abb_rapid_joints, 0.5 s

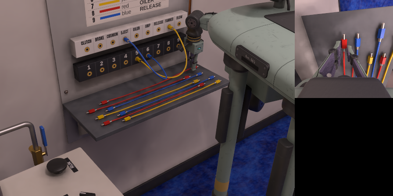R joints 56 100 -92 94 93 -84 117, 790 -95 840, 12 -6 -99, -98 -19 -11, 14. Torso joints 613. Base. Camera -605 657 1637, 80 -30 -53, -35 -94 -1
MoveAbsJ [55.8,99.8,-91.6,94.0,92.8,-84.5,117.4], vmax, fine, tool0;
g_MoveTo 14.4;
Set_torso [613.0];
Set_base [0.0,0.0,0.0];

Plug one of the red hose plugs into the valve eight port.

MoveAbsJ [60.7,99.8,-88.6,93.2,94.1,-84.3,97.6], vmax, fine, tool0;
g_MoveTo 0.1;
Set_base [0.1,0.1,0.0];
